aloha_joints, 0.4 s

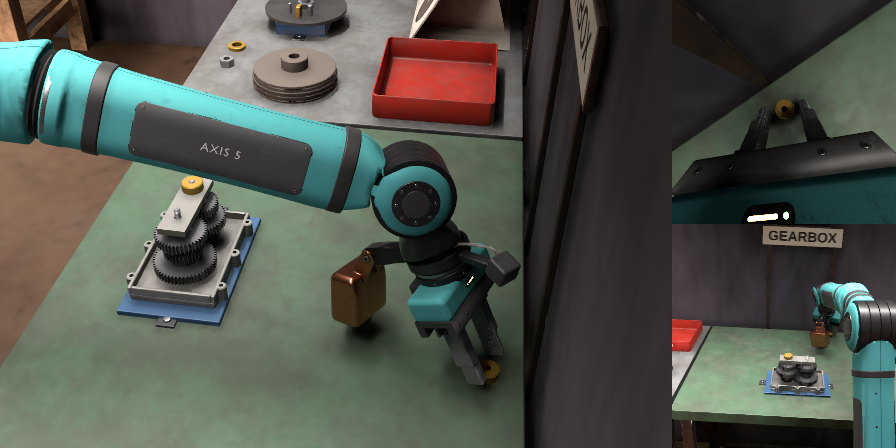R joints 30 22 85 -16 51 -144, 811 -487 863, 24 -38 -89, -85 -53 0, 41. Camera 379 -986 1563, 35 70 -62, 89 -46 -1
[0.522, 0.378, 1.475, -0.280, 0.886, -2.519, 0.37]

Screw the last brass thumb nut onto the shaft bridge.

[0.524, 0.385, 1.477, -0.281, 0.876, -2.517, 0.37]
